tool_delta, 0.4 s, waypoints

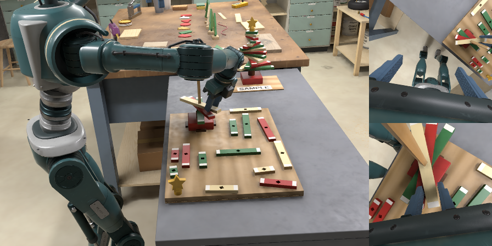R 55 596 1250, -31 90 30, 71 1 70, 30. L -126 277 1481, 0 100 0, 44 0 -90, 110. Base. Camera 708, -3 47 88, 100 7 0

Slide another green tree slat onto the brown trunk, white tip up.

R500499500500500501506 L500500500
